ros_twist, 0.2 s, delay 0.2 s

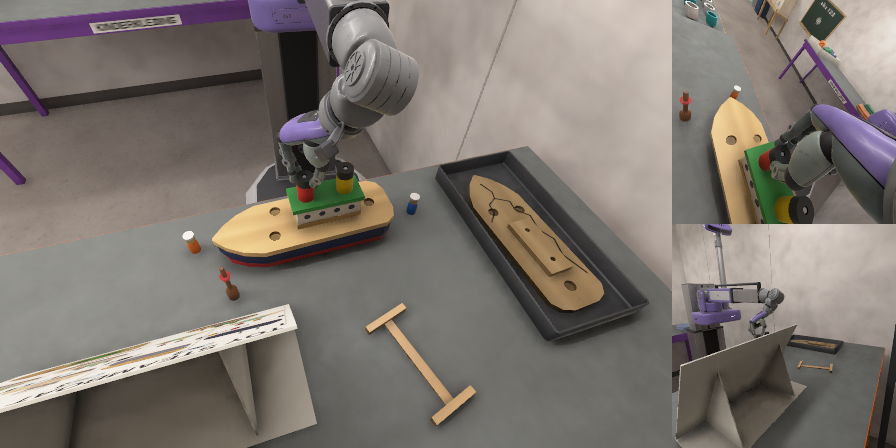R 679 -58 168, 0 -1 -100, -69 -73 1, 20, tips 14 28 122, 24 62 123, 6 65 123, -8 29 64, -17 31 56. Base. Camera 1102 -79 574, -61 11 -79, 17 99 1

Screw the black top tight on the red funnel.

twist: {linear: {x: 0.002, y: -0.001, z: -0.005}, angular: {x: 0.00, y: 0.00, z: 0.00}}
gripper: {position: 0.024}
thumb: {thumb_x: 0.001, thumb_y: -0.007, thumb_z: 0.001}
index: {index_x: 0.002, index_y: 0.007, index_z: 0.000}
middle: {middle_x: 0.001, middle_y: 0.006, middle_z: 0.001}
ring: {ring_x: 0.000, ring_y: 0.000, ring_z: 0.000}
little: {little_x: -0.001, little_y: 0.000, little_z: 0.007}
cmd_vel: {linear: {x: 0.000, y: 0.000}, angular: {z: 0.00}}
